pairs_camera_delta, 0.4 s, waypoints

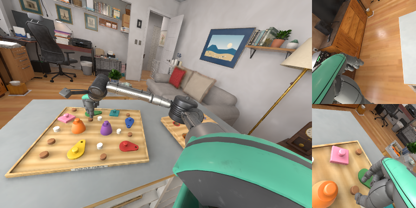R -333 48 524, -22 85 48, -71 -47 52, 14, tips 16 26 124, 15 68 126, 6 43 74, -10 40 66, -22 39 59. L -388 -8 -100, -21 86 47, 79 43 -43, 96, tips 15 12 123, 21 -106 124, 4 -106 125, -13 -107 122, -28 -104 102. Base. Head -55 20. Camera 414, 21 -85 -47

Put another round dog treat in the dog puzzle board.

R: position x=-6 y=+24 z=+15 grip=+1 thumb thumb_x=+0 thumb_y=+0 thumb_z=+0 index index_x=+0 index_y=-1 index_z=+0 middle middle_x=+0 middle_y=+0 middle_z=-1 ring ring_x=+0 ring_y=+0 ring_z=+0 little little_x=+0 little_y=+0 little_z=+0 | L: position x=+0 y=+0 z=+0 | base forward=+0 left=+0 turn_left=+0.0
